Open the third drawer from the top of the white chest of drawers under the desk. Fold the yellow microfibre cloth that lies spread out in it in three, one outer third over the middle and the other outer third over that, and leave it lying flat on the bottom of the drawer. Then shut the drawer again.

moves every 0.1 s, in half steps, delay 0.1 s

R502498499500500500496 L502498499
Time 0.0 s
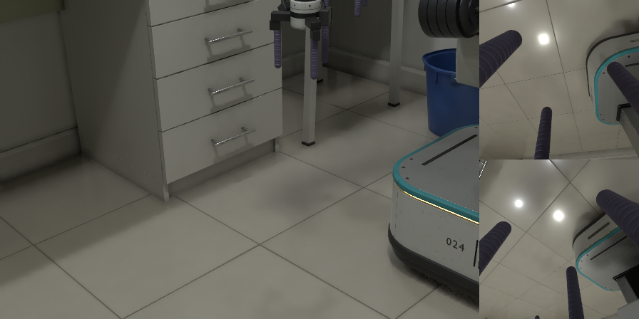C527 R571630729500600500574500567116e653518702 L533639632500600500574500567116e607510629

R490506502503498501500
R471516504506494504487
R449532508514490507500
R430546509520484511490
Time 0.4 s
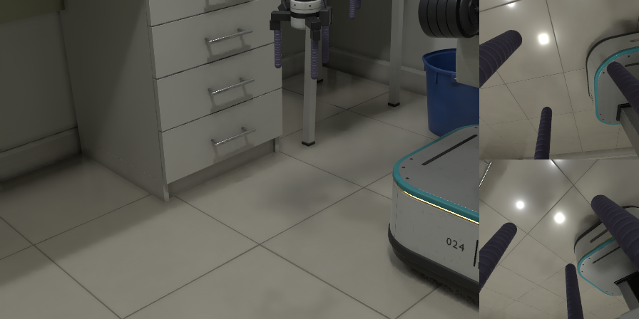C527 R567633730498600503572499569103e650519702 L533639632500600500574500567116e607510629

R415554511523480512500e442542506
R412558513523480512491e444552527
R409558512522482514500e444556527
R406556511524480515491e444560523
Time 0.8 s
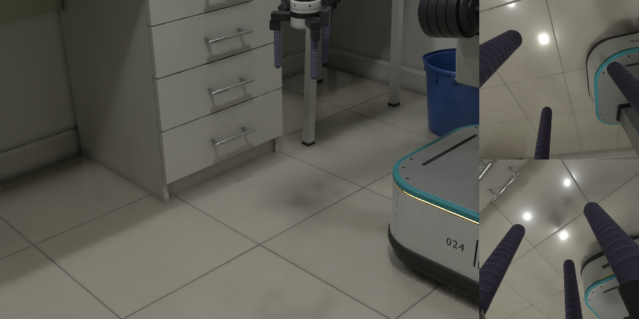C527 R548646733490598519562492578084e637528703 L533639632500600500574500567116e607510629

R406554511524480515500e445566518
R407554513524480515490e445572514
R406554511524480515500e447578513
R406554511524480515492e448584512
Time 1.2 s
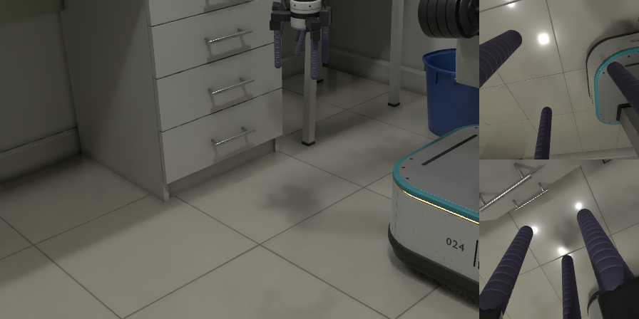C527 R527658736477592533551483584064e625543707 L533639632500600500574500567116e607510629

R408554510524480514500e451590513
R412552509524480514496e457594512
R427542508519484513500e468584512
R448530506514488511500e477566508
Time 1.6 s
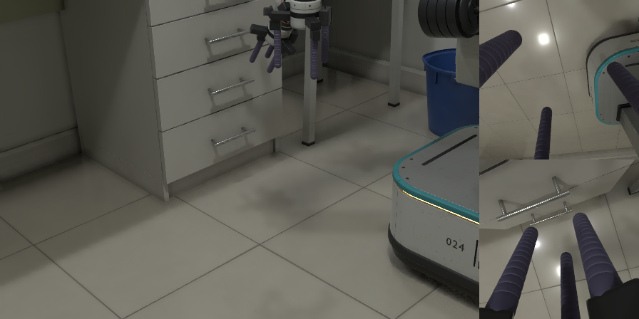C527 R508671738464583543541472587052e615563711 L533639632500600500574500567116e607510629

R469512503510492509500e488542508
R487504501e495520504
Re498506501
hold
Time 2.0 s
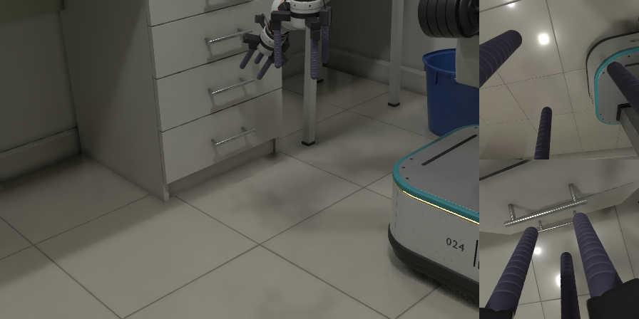C527 R502674738459579546538469587052e612572712 L533639632500600500574500567116e607510629

hold
hold
R503496501
hold
R503496501
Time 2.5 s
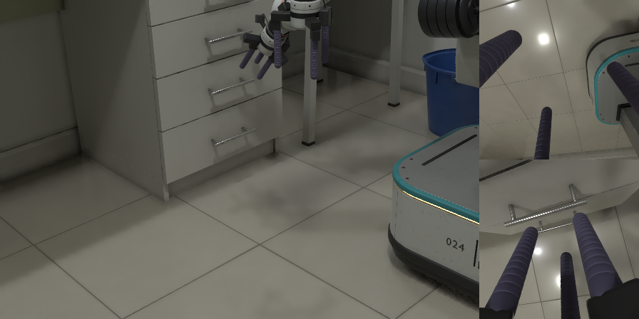C527 R502674738459579546538469587052e612572712 L533639632500600500574500567116e607510629

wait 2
R501500502
R494510507e497528512
R487522515e495552522
R479536522e495576528
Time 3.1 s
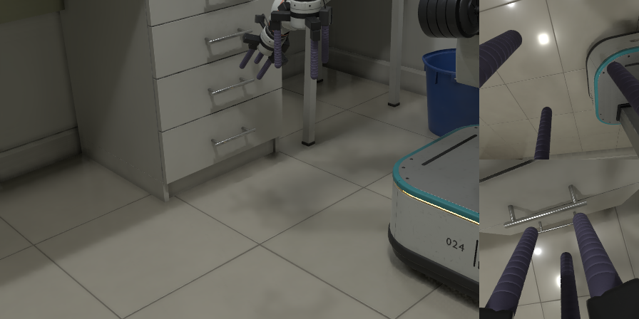C527 R501675739459579546538469587052e612574713 L533639632500600500574500567116e607510629

R475546527e496594526
R477546528e497588512
R482538523e493572499
R482530519
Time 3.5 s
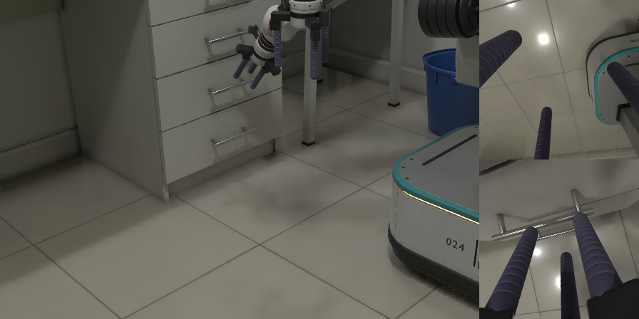C527 R496685745459579546538469587052e611591718 L533639632500600500574500567116e607510629

R484526518
R487524515
R490518511
R494510505
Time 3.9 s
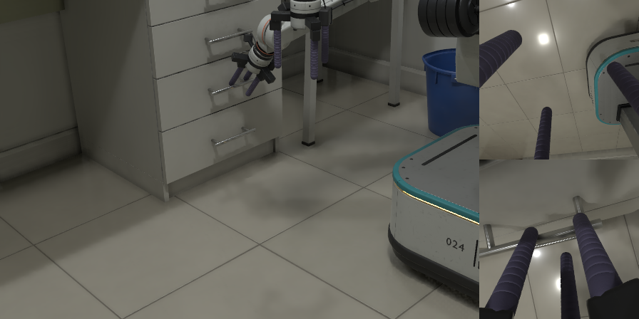C527 R493692749459579546538469587052e609603715 L533639632500600500574500567116e607510629

hold
hold
R503496501500500500460
R503496501500500500460
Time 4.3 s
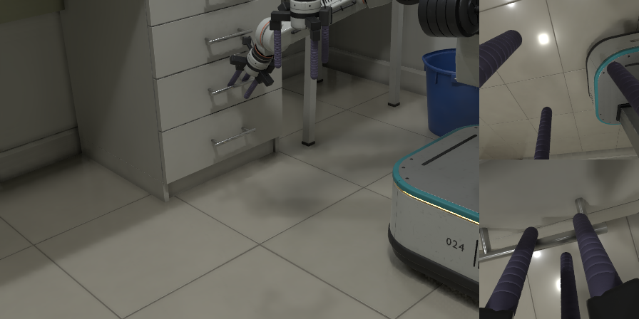C527 R492693750459579546538469587052e609606713 L533639632500600500574500567116e607510629

R502496499500500500460
R502496499500500500460
R502498499500500500472
hold
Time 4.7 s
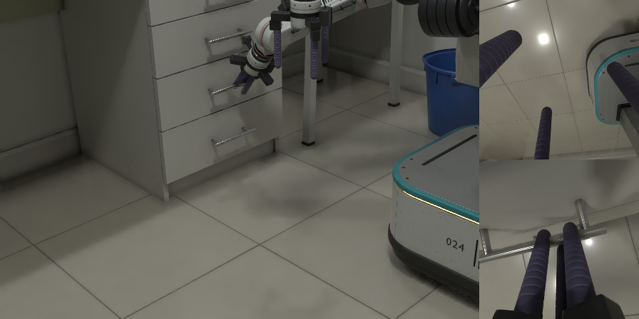C527 R492693750459579546538469587021e609606713 L533639632500600500574500567116e607510629

R503498497
R514498483
R529498467
R542498453500500500500e515450535
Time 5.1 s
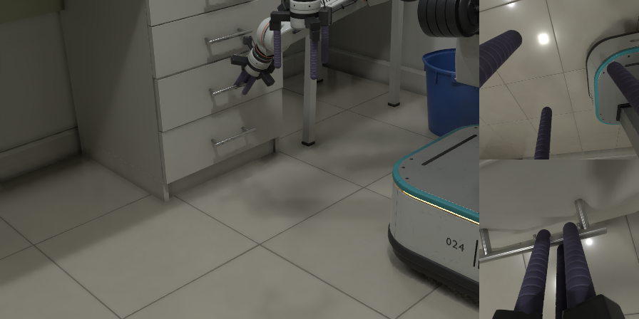C527 R493693748459579546538469587021e609604714 L533639632500600500574500567116e607510629

R550498445e517454534
R553498442e515456524
R559498436e516466526 L500498500
R566498427e513466518
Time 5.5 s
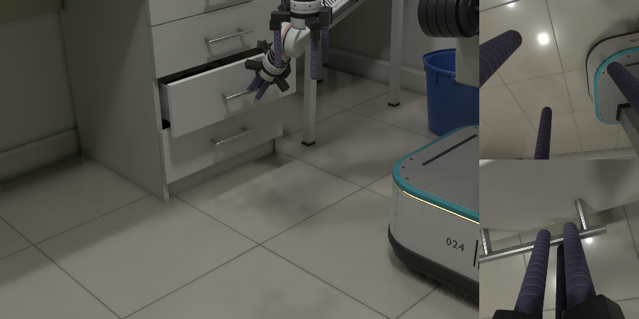C527 R504693736458578546538469587021e612591720 L533639632501600500574500567116e607510629

R569498423e510460507
R571498423e505460498
R572500422e508480508
R572498422498500496500e508494512
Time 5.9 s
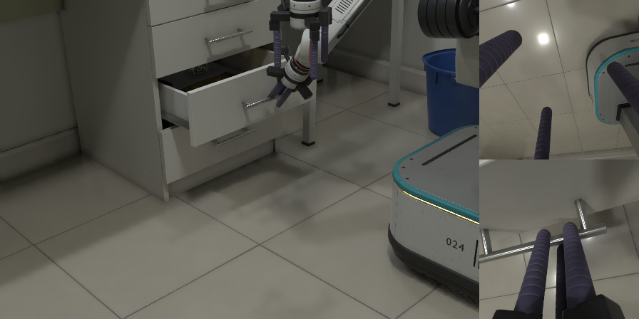C527 R519693719458578546538469587021e615582722 L533639632500600500574500567116e607510629

R572498422e502488499
R571498423498500496500e497482488
R572500422e499498498
R572500422496500495500e498508501
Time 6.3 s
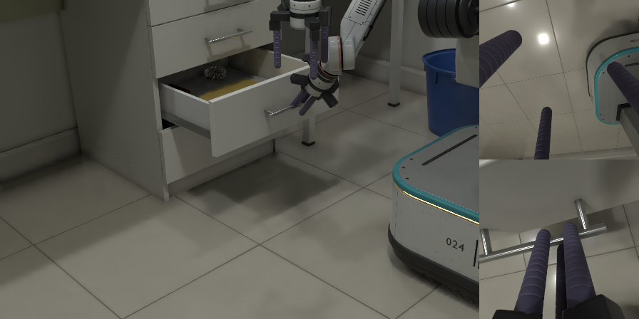C527 R535693702459579546538469587021e616578722 L533639632500600500574500567116e607510629

R572500422e497508497
R572500422e496520502
R571500424e496522500
R566500431497500497500e495532502
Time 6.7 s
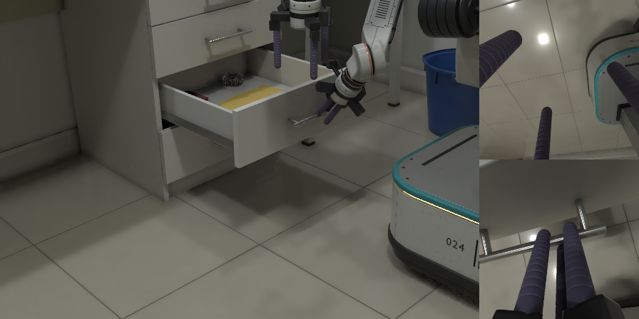C527 R550693685459580545538470587021e615579722 L533639632500600500574500567116e607510629

R551500447e495534504
R535500465e499530507
R517500484
hold
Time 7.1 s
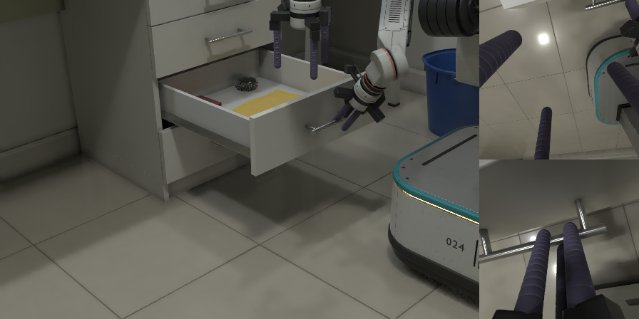C527 R559693675460580545538470588021e613585721 L533639632500600500574500567116e606510629

hold
L501500502500500500497
L494506516503498501500
L484514533503498501490
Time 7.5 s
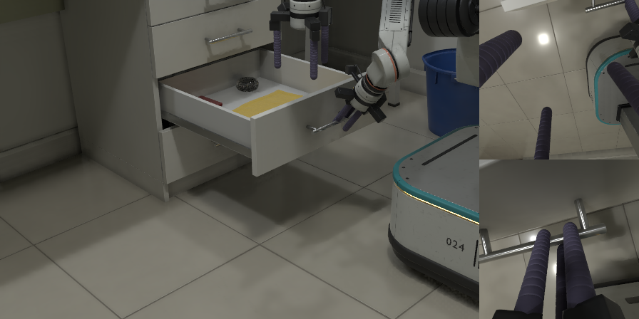C527 R560693674460580544538470588021e613586721 L532639632500600500574500567116e606510629

L473526552505498502500
R503500501499500498500 L465534564507496501494e443518523
L461536570509496500500e438522528
L461538574510496502493
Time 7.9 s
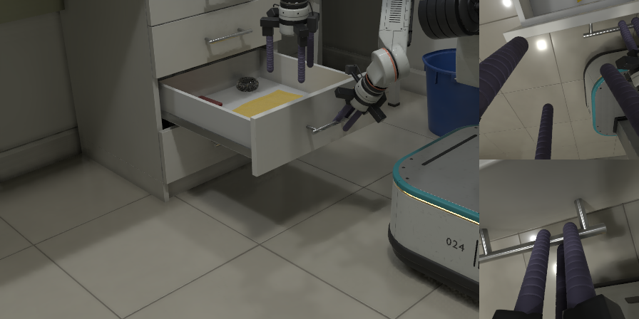C527 R560693674460580544538470588021e613586721 L526646645500600504573497569100e597512633

L459538575510494502500
L459536575510494502493
L459536575511496504500e443530530
L459538575511496504494e446534531
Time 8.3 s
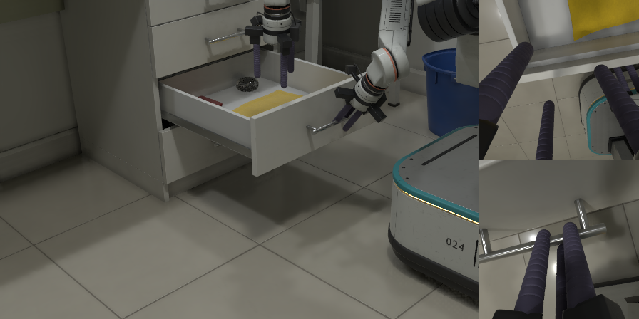C527 R560693674460580544538470588021e613586721 L516655661499599511570493571086e583518639

L462538576510496502500
L459536575510496502493
L459536575510494502500
L458536573511494504493
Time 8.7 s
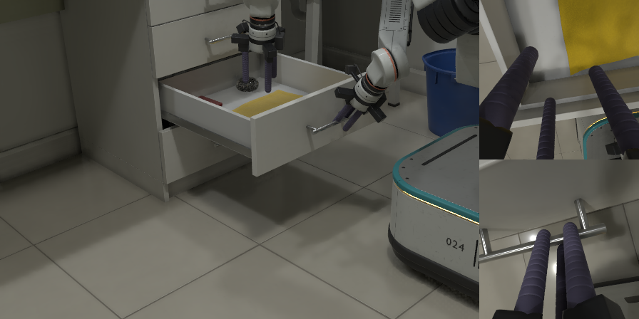C527 R560693674460580544538470588021e613586721 L507664678498599517568489573073e572526646

L459536575511496504500e458550529
L459536575510496502494
L459538575510496502500
L458536573511494504493
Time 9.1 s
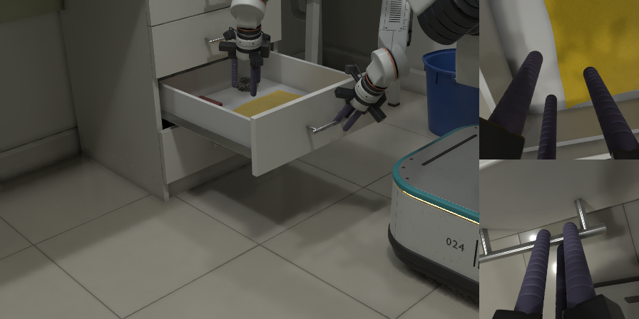C527 R560693674460581544538470588021e613586721 L498673694496597523565485574060e562536652

L458534573509494505500
L461532570508496503497
L470526555507498501500e477550521
L479516538507498501500e485536515
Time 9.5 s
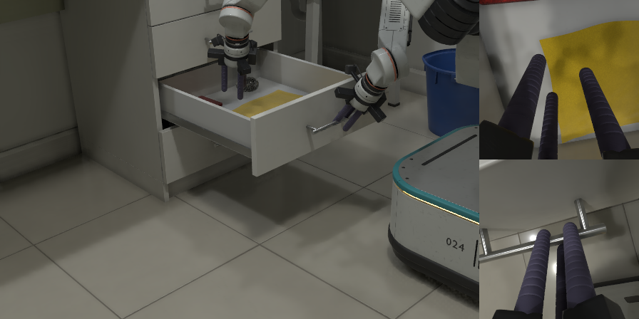C527 R560693674460581544538470588021e613586721 L488682711495596529563481576050e554551659

L491504519e492518506
hold
L500496500
L500498500
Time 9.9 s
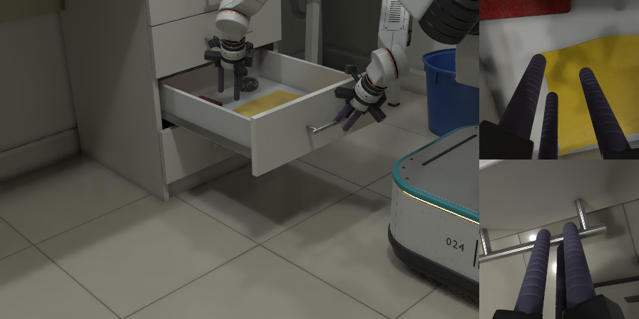C527 R560693674461581544538470588021e613586721 L487683714494595530562480576050e553553660

L500502500
L501516502501498502500
L501532506
L500544509500498500500
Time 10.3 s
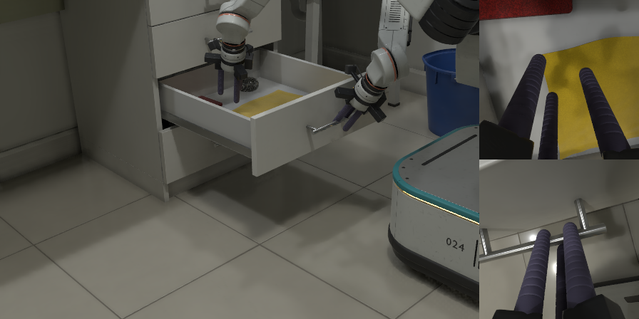C527 R560693674461581544538470588021e613586721 L487686714493595531562480576050e552554660

L498548510
L498540510
L497528508
L494522507
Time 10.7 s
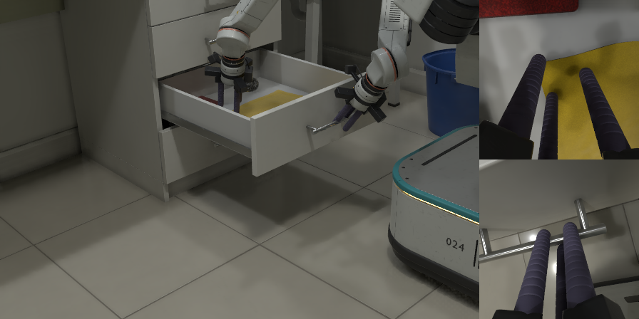C527 R560693674461581544538470588021e613586721 L486696716493595530561480576050e549562662

L494520507
L497512503
hold
hold
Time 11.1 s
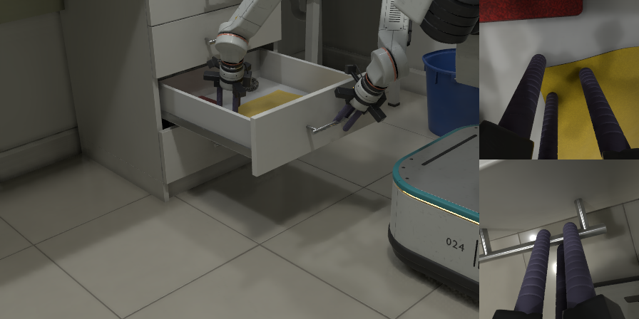C527 R560693674461581544537470588021e613586722 L485699717493595531561480576049e547566663

L506502499500500500490
L512504497500500500490
L514504498500500500490
L514502498500500500490
L514502498499500498490
